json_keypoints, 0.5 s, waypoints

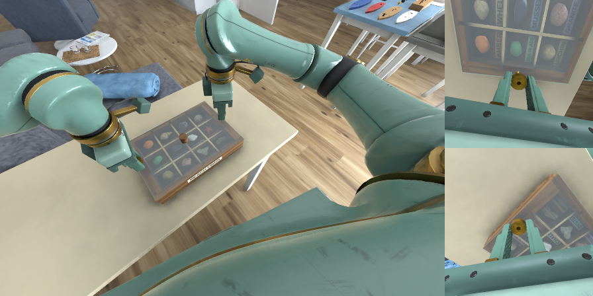R 484 -153 891, 1 0 -100, -95 31 -1, 25. L 417 109 888, 0 0 -100, -99 -16 0, 25. Base. Camera 184 -27 1230, 46 -20 -86, -40 -92 0
{"right": {"points": [482.9, -153.0, 1010.9, 505.5, -160.5, 891.1, 462.8, -146.4, 890.6]}, "left": {"points": [417.3, 108.4, 1008.0, 395.4, 105.4, 888.0, 439.4, 112.5, 888.1]}, "base": [0.0, 0.0, 0.000]}

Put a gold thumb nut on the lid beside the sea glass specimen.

{"right": {"points": [485.7, -151.4, 1007.8, 496.9, -152.4, 887.9, 476.9, -150.7, 887.7]}, "left": {"points": [419.9, 109.9, 999.6, 410.0, 108.0, 879.6, 429.8, 112.8, 879.6]}, "base": [0.0, 0.1, 0.000]}
